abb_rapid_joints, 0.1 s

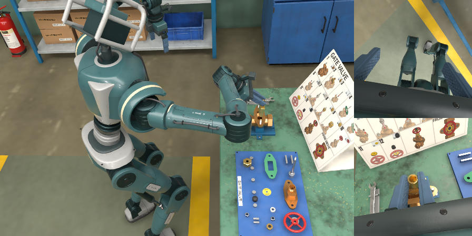R joints 92 55 -99 120 -141 95 104, 512 -302 169, 61 -45 -65, -60 -80 0, 17. L joints 110 48 -78 126 -63 103 -98, 314 161 287, 0 0 -100, 0 -100 0, 110. Torso joints 372. Base. Camera -250 -1054 1196, 31 62 -72, 84 -53 -9
T_ROB_R: MoveAbsJ [92.2,54.7,-99.3,120.5,-140.7,94.7,103.6], vmax, fine, tool0;
T_ROB_R: g_MoveTo 17.2;
T_ROB_L: MoveAbsJ [110.2,47.9,-78.3,125.8,-62.9,102.9,-97.5], vmax, fine, tool0;
T_ROB_L: g_MoveTo 110.0;
Set_torso [371.7];
Set_base [0.0,0.0,0.0];

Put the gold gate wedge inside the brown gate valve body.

T_ROB_R: MoveAbsJ [90.9,50.6,-103.3,120.9,-147.5,97.2,109.4], vmax, fine, tool0;
T_ROB_R: g_MoveTo 0.2;
T_ROB_L: MoveAbsJ [110.3,47.9,-78.2,125.7,-62.8,103.0,-97.5], vmax, fine, tool0;
Set_torso [370.7];
Set_base [-0.2,-0.1,0.0];
